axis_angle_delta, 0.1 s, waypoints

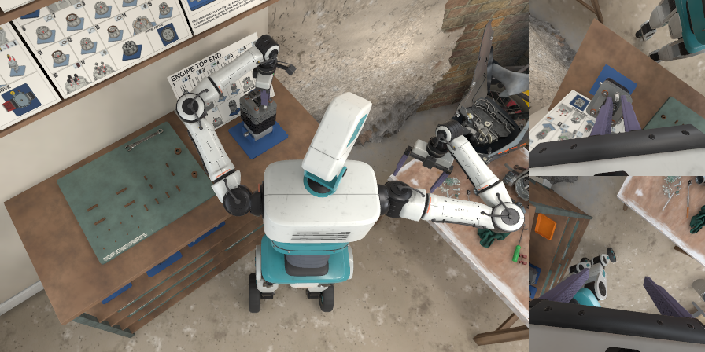R 196 -388 179, -18 10 -98, -50 -87 0, 128. L 475 151 291, 1 0 -100, -97 24 -1, 20. Base. Camera -430 190 1465, 45 -2 -89, -1 -100 2

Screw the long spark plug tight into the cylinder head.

right position: 0.0 -0.1 0.0; rotation: 0.02 0.20 -0.98 0.5
left position: 0.0 -0.1 1.2; rotation: 0.11 -0.05 -0.99 0.2
base: 0.0 0.0 0.0
